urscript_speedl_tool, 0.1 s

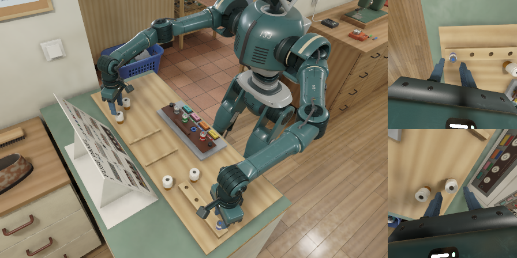R -284 774 843, 0 100 0, -24 0 -97, 51. L 124 772 363, 0 100 0, -37 0 93, 37. Base. Camera 873, 4 73 69, 100 -5 0

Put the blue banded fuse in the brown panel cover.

speedl(in_tool([0.000, 0.000, 0.000, 0.00, 0.00, 0.00]), a=5) # right
rq_move(137) # right
speedl(in_tool([-0.003, 0.004, 0.092, 0.00, 0.00, 0.00]), a=5) # left
rq_move(170) # left
set_base([0.000, 0.000, 0.00])
